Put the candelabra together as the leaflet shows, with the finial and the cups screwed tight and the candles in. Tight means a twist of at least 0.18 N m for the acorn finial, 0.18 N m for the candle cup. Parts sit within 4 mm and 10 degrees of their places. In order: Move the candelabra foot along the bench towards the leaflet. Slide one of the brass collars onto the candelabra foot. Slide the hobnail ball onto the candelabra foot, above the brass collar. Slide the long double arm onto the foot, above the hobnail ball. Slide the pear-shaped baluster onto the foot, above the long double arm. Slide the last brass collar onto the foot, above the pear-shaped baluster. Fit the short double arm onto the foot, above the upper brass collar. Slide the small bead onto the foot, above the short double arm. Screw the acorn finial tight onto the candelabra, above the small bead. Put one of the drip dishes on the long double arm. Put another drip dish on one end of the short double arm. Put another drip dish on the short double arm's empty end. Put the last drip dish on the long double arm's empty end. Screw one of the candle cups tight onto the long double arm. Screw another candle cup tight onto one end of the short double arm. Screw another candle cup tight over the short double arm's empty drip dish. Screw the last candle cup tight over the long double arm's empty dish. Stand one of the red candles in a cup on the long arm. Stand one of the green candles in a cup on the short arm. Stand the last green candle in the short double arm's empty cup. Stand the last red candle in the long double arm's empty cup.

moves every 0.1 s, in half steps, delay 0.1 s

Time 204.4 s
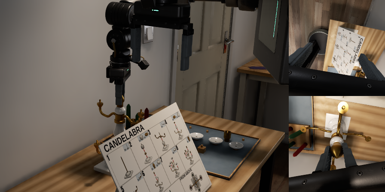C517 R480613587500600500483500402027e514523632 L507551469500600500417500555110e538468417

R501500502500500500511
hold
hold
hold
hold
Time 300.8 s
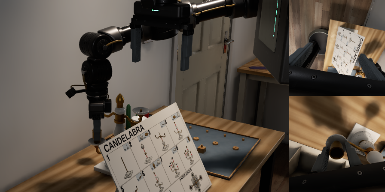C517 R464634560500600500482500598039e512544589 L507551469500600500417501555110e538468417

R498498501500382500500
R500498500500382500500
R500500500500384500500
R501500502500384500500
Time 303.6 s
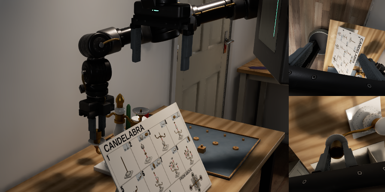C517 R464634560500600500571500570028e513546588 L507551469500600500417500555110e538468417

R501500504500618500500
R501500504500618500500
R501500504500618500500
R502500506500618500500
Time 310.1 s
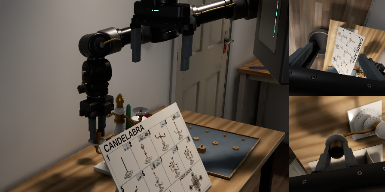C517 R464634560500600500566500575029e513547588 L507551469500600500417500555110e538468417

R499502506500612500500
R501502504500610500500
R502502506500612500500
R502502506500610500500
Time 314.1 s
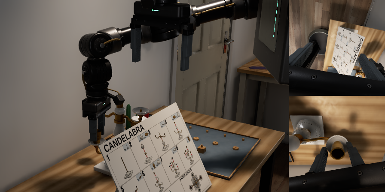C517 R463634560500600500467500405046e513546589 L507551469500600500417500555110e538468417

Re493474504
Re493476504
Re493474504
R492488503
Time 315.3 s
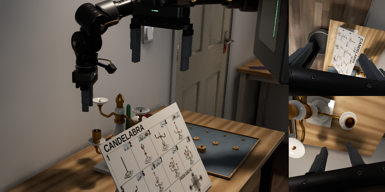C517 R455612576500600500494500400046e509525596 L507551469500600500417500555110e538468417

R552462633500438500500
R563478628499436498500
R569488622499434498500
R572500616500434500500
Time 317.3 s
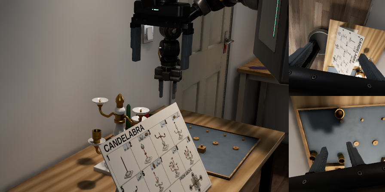C517 R528642688500600500594500466046e572529691 L507551469500600500417500555110e538467417

R552582564
R533570538
R514550517
R502528503
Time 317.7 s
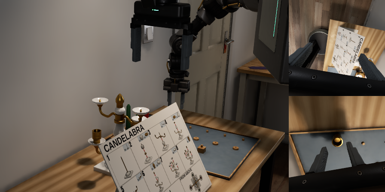C517 R538657699500600500594499466046e575537691 L507551469500600500417500555110e538468417

hold
hold
hold
hold
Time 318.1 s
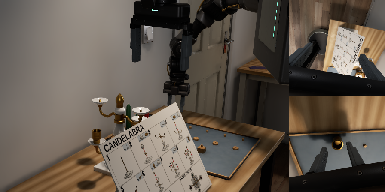C517 R538659699500600500594500466046e573539690 L507551469500600500417500555110e538468417

R502518499
R502534499
R502540499
R500534500
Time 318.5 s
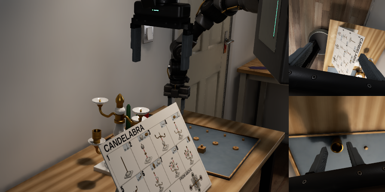C517 R538663699500600500594500466046e572541689 L507551469500600500417500555110e538468417

R502528499
R503522498
R502512499
hold
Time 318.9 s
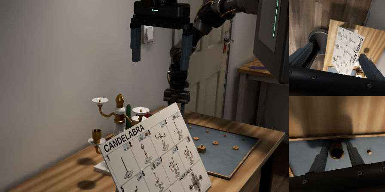C517 R538669699500600500594500466046e570546687 L507551469500600500417500555110e538468417

hold
R500500500500500500472
hold
hold
hold
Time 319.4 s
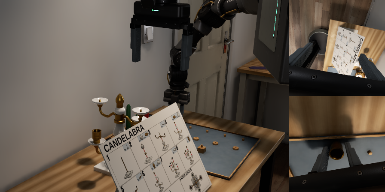C517 R538669699500600500594500466031e570547687 L507551469500600500417500555110e538468417

R502496499
R502480499
R500460500
R498450501
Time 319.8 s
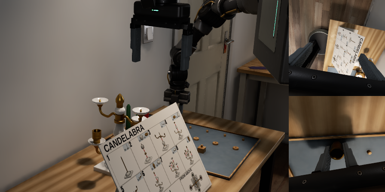C517 R538668699500600500594500466028e571545687 L507551469500600500417501555110e538468417

R499454503
R501470502
hold
hold
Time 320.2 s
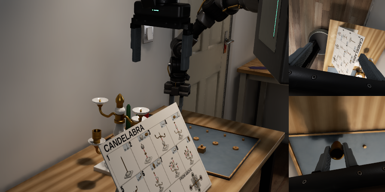C517 R538659699500600500594500466028e574540690 L507551469500600500417500555110e538468417

hold
hold
R491480487500488500500
R480458473500474500500
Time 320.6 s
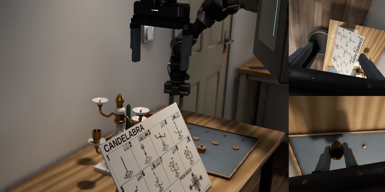C517 R538659699500600500594500466028e574539690 L507551469500600500417501555110e538468417

R461436449500452500500
R447426432500432500500
R436420415500414500500
R432420408499402498500
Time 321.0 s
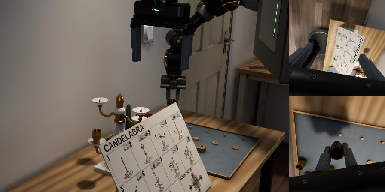C517 R531648691500600500600500496028e574533691 L507551469500600499417500555110e538468417

R431424407499396498500e442462481
R433428413500394500500
R434436414500392500500e439476473
R434444412500392500500e433482468
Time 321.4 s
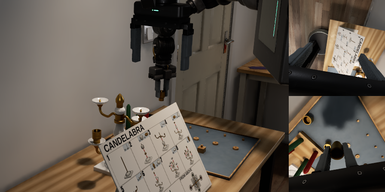C517 R518633673500600500579500561028e564526688 L507551469500600499417501555110e538468417

R436448411499392498500e426476460
R434448412500392500500e425466452
R434450414500394500500e425462449
R434454412500394500500
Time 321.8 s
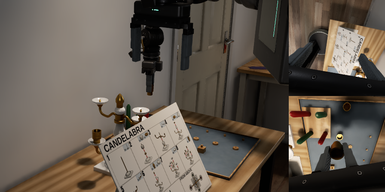C517 R505622655500600500516500599028e550521680 L507551469500600499417500555110e538468417

R430456409500394500500
R430460409500394500500
R427460404500392500500
R425462398500392500500e426460403
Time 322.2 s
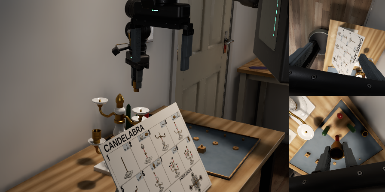C517 R491613638500600500446500584028e535514668 L507551469500600499417501555110e538467417

R421464392500396500500
R419464388500402500500
R421474392500414500500
R429486401500432500500
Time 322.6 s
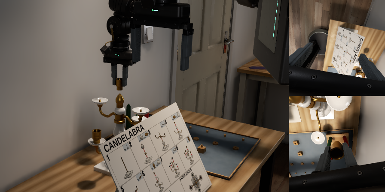C517 R476606617500600500404500528028e521507647 L507551469500600500417500555110e538468417

R447500427498460501500
R466506456
R486508483
R497504495501500502500
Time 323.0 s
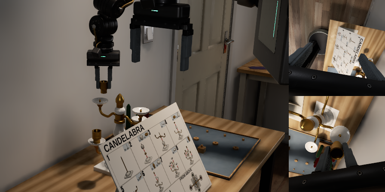C517 R464605601500600500400500495028e513508628 L507551469500600500417500555110e538468417

hold
R500498500500500500500
R500498500
hold
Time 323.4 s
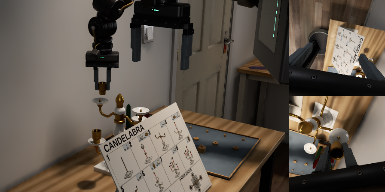C517 R464606600500600500400500495028e513508627 L507551469500600500417500555110e538468417

R498504497
R491508489
R489514488
R492516491
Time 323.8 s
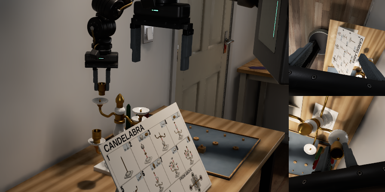C517 R463606599500600500400500495028e512509626 L507551469500600500417500555110e538468417

R497514495
hold
hold
hold
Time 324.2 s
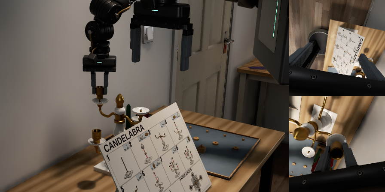C517 R462609598500600500400500495028e512511624 L507551469500600500417500555110e538468417

hold
R500502500
R501506497
R502510499
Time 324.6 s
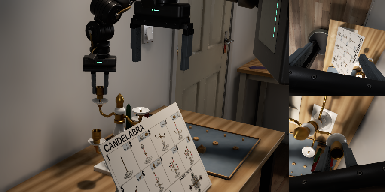C517 R462609598500600500400500495028e512511624 L507551469500600500417500555110e538468417

R500512500
R499510503
R501504502
hold
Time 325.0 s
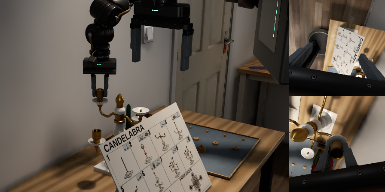C517 R462611598500600500400500495028e511513624 L507551469500600500417500555110e538468417

hold
hold
R501502502500542500500
R501502502500586500500
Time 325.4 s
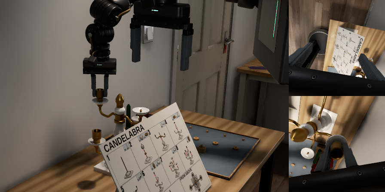C517 R462611598500600500400500497028e511513624 L507551469500600500417500555110e538468417

R501504502500612500500
R500504500500614500500
R500504500500614500500
R498502501500616500500
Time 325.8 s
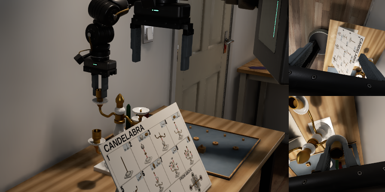C517 R462611598500600500424500565028e512517625 L507551469500600500417500555110e538468417

R498502501500616500500e499518503
R498500501500614500500e498504501
R498500501500616500500
R498500501500614500500e500502500
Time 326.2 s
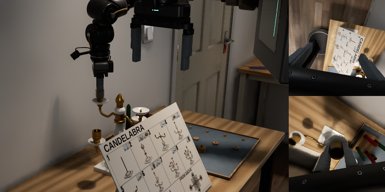C517 R462611598500600500493500600028e512520626 L507551469500600500417500555110e538468417

R499500503500612500500e498498501
R498500501500614500500e501496497
R498500501500614500500e499498498
R498500501500614500500
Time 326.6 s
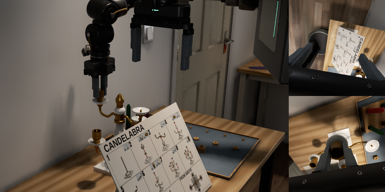C517 R462611598500600500566500575028e512521626 L507551469500600500417500555110e538468417

R499500503500614500500e498498501
R499500503500614500500e498496501
R498500501500614500500e499496498
R498500501500614500500e502502499
